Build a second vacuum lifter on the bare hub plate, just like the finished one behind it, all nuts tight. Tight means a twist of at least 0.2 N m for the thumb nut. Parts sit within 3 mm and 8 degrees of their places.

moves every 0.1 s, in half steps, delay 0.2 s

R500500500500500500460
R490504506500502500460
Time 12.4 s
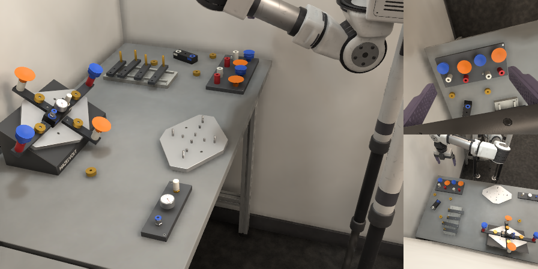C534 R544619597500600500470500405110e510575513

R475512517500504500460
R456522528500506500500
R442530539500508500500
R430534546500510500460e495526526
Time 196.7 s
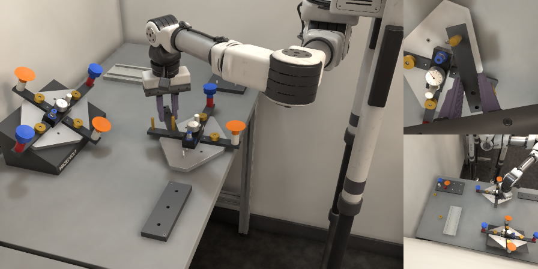C534 R482655496499600500401500488023e547593432

R528510430500552500500
R518512452498538501500
R509508476498520501500
R503504494
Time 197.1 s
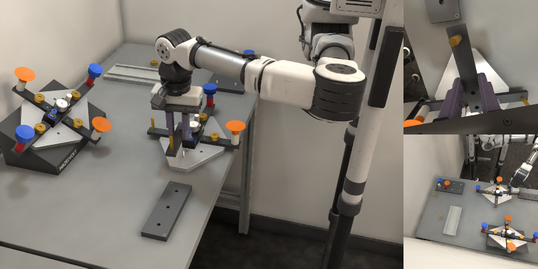C534 R487657481500600501403500524023e560597428

hold
hold
R500516500
R501532497
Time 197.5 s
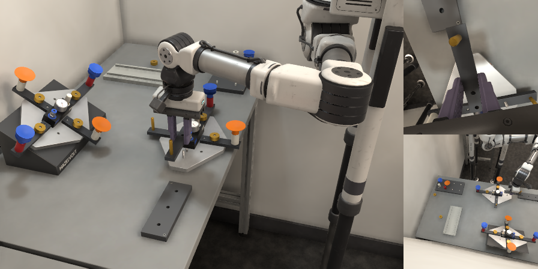C534 R488658479500600500404500529023e563598427

R500534500
R500528500
R500520500e498502501
R500514500
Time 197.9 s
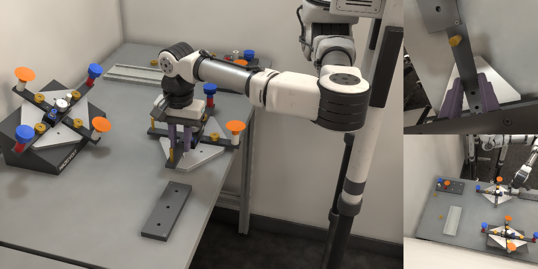C534 R488664479500600500404500529023e563601427

R500514500
R500514500
hold
hold
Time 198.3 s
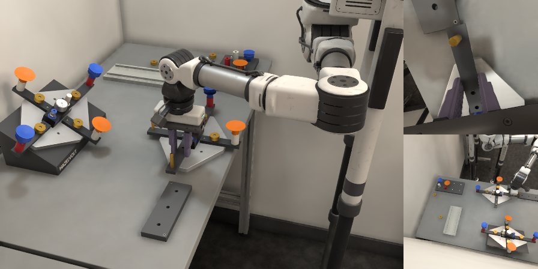C534 R488667479500600500404500529023e563602427

hold
R500508500
R500514500
R500516500
R500516500
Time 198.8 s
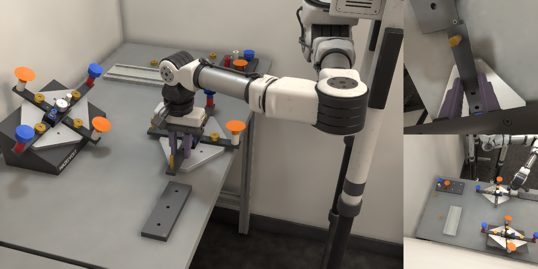C534 R488669479500600500404500529023e563603427

R500514500
R500510500
hold
hold
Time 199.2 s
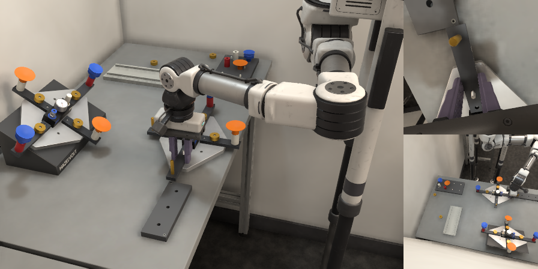C534 R488672479500600500404500529023e562605427

hold
hold
R500504500502500499510
hold
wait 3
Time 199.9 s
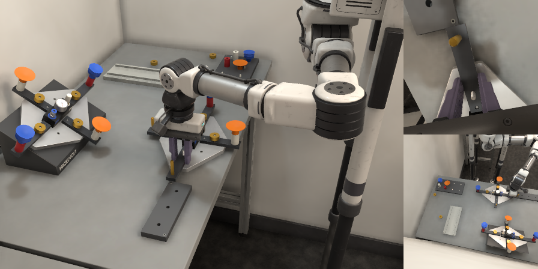C534 R488672479500600499404500529027e562605427

hold
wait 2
R500480500
R499456505500500500505
R496442528e481464507
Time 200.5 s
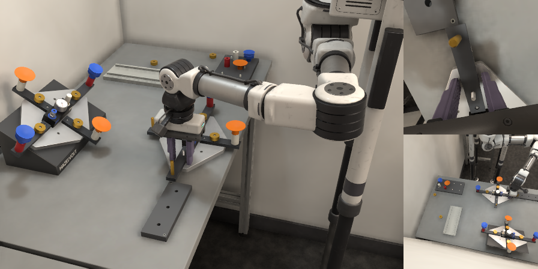C534 R488672479500600500404500529033e563605427

R489442553500498500500
R483454577500496500500
R478470597
R479484605500498500500e405480535
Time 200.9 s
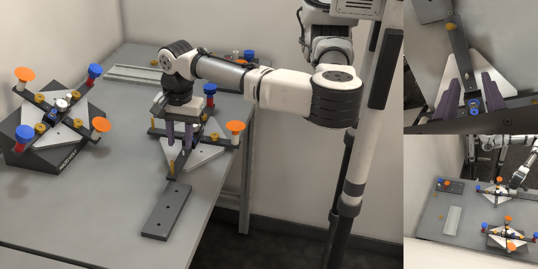C534 R486660487499600500404500528033e555598429

R478492608500496500500
R478498608
R478500608502496499500
R478500608e408492564
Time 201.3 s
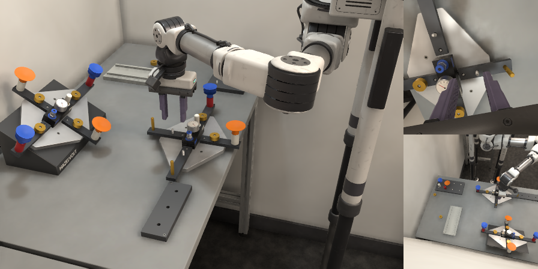C534 R482657510500600500403500526038e534596438

R480500607500498500500e412488571
R478500608500496500500e416494575
R478500608e420500582
R477500606501498502500e429498584
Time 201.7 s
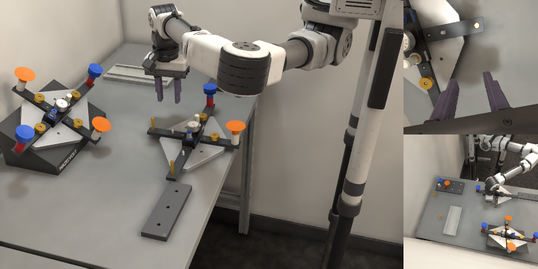C534 R478657531500600500403500524038e519594449

R477500606501498502500e435498587
R478500608501496502500e441500593
R478500608e447502596
R478500608500498500500e454502599
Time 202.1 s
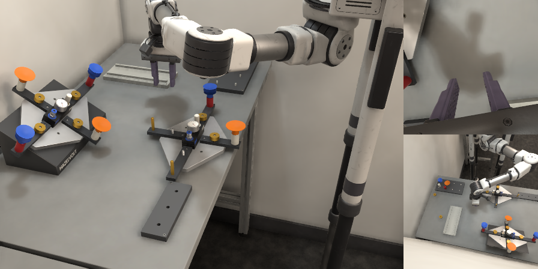C534 R473657557500600500402500522038e499594473

R477500606500496500500e461502599
R477500606e468504600
R478498608501498502500e475506603
R478500608501496502500e481506606
